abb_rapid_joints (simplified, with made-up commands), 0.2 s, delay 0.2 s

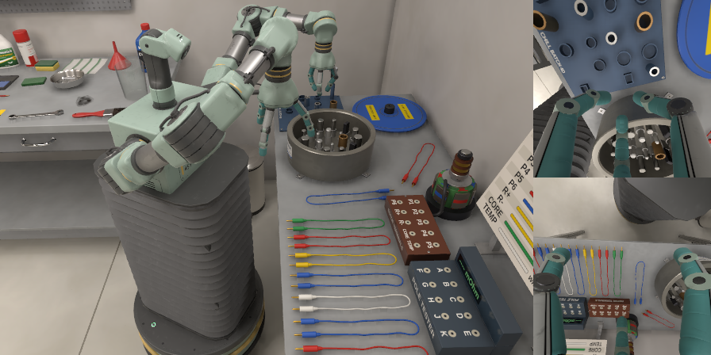R joints 126 12 -79 87 -105 137 122, 383 -8 1163, 0 0 -100, 0 100 0, 142, tips 0 -82 147, 71 41 147, -71 41 147. L joints 24 116 -19 103 -101 110 11, 289 558 1006, 1 -1 -100, 74 68 0, 35, tips 0 26 146, 22 -13 146, -22 -13 146. Torso joints 254. Base. Camera 754 -776 1707, -37 69 -63, 89 45 -2
T_ROB_R: MoveAbsJ [126.5,12.4,-79.3,87.2,-105.4,137.2,122.3], v10, fine, tool0;
T_ROB_R: g_MoveTo 142.1;
T_ROB_R: Set_thumb [0.0,-81.8,146.7];
T_ROB_R: Set_index [70.7,40.7,146.7];
T_ROB_R: Set_middle [-70.7,40.7,146.7];
T_ROB_L: MoveAbsJ [24.4,115.6,-19.4,103.5,-101.0,110.2,11.0], v10, fine, tool0;
T_ROB_L: g_MoveTo 35.2;
T_ROB_L: Set_thumb [0.0,25.6,146.2];
T_ROB_L: Set_index [21.9,-12.8,146.4];
T_ROB_L: Set_middle [-22.4,-13.0,146.4];
Set_torso [254.0];
Set_base [0.0,0.0,0.0];

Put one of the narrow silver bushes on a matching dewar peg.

T_ROB_R: MoveAbsJ [126.5,12.4,-79.4,87.2,-105.4,137.2,122.3], v10, fine, tool0;
T_ROB_L: MoveAbsJ [35.3,121.9,-39.0,95.3,-98.6,107.2,-13.8], v400, fine, tool0;
T_ROB_L: g_MoveTo 35.1;
T_ROB_L: Set_thumb [0.0,25.2,146.3];
T_ROB_L: Set_index [21.6,-12.5,146.0];
T_ROB_L: Set_middle [-21.5,-12.3,146.2];
Set_base [0.0,0.1,0.0];
